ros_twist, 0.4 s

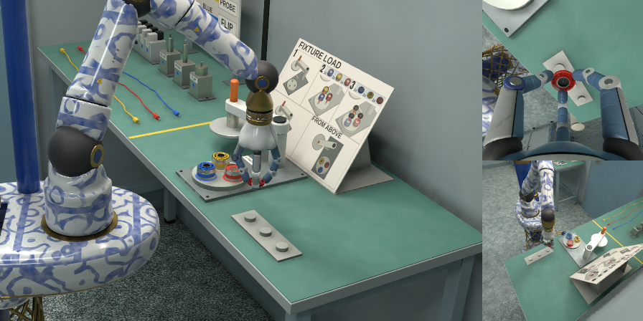R 455 116 103, 0 0 -100, 76 -65 0, 34, tips 0 -25 146, 23 13 146, -21 12 146. Base. Camera 164 -1487 973, 14 88 -45, 99 -13 4

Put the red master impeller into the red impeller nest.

twist: {linear: {x: -0.044, y: 0.239, z: 0.007}, angular: {x: -0.01, y: -0.01, z: 0.00}}
gripper: {position: 0.019}
thumb: {thumb_x: 0.000, thumb_y: -0.003, thumb_z: 0.000}
index: {index_x: 0.003, index_y: 0.003, index_z: 0.000}
middle: {middle_x: -0.002, middle_y: 0.001, middle_z: 0.000}
cmd_vel: {linear: {x: 0.000, y: 0.000}, angular: {z: 0.000}}
